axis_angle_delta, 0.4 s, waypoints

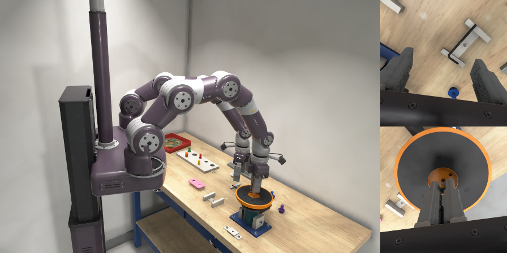R 506 -142 172, -1 -1 -100, -11 -99 1, 9. L 537 57 119, 0 -1 -100, 66 75 -1, 85. Base. Camera -33 -990 787, 27 90 -35, 96 -27 4

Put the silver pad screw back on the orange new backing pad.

right position: 0.0 0.0 0.0; rotation: 0.88 0.29 -0.38 0.2; gripper: 0.0
left position: 1.9 4.4 -5.4; rotation: 0.02 -0.02 -1.00 25.2; gripper: 9.4
base: 0.0 0.0 0.0
